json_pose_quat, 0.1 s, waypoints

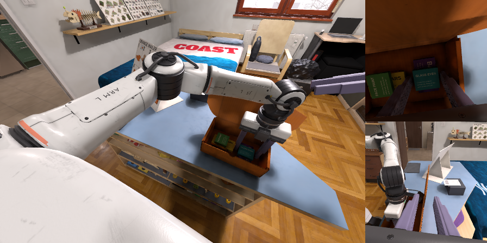R 600 -152 284, -5 91 -41, 99 0 -11, 34. L 492 -64 33, 0 0 -100, -1 -100 0, 67. Base. Head 28 46. Camera 141 38 470, 61 33 -72, 47 -88 0
{"right": {"position": [0.600, -0.152, 0.284], "rotation": [0.417, -0.614, -0.572, -0.350], "gripper": 0.034}, "left": {"position": [0.492, -0.064, 0.033], "rotation": [0.001, 1.000, -0.007, -0.002], "gripper": 0.067}, "base": [0.000, 0.000, 0.000], "head": [0.490, 0.804]}

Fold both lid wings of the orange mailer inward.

{"right": {"position": [0.600, -0.152, 0.283]}, "left": {"position": [0.493, -0.063, 0.066], "rotation": [-0.002, 1.000, -0.005, -0.001]}, "head": [0.488, 0.804]}
